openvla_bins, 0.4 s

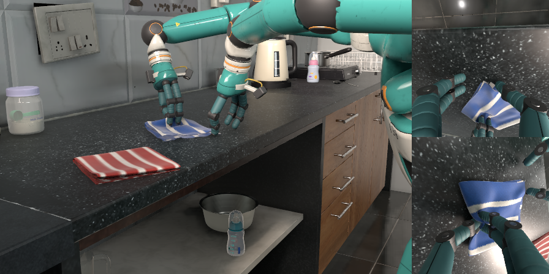R -86 -47 1154, 21 97 -13, 44 -21 -87, 0, tips 0 -7 146, 12 6 147, -12 4 147. L 44 -29 1079, -17 85 50, -60 31 -74, 52, tips 0 35 145, 12 -34 147, -12 -34 147. Camera 1078, -1 -97 -22

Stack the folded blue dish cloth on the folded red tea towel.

128 128 128 128 128 128 0 128 128 128 128 128 128 128 128 128 124 127 135 128 128 128 107 128 128 128 128 128 128 128 128 128
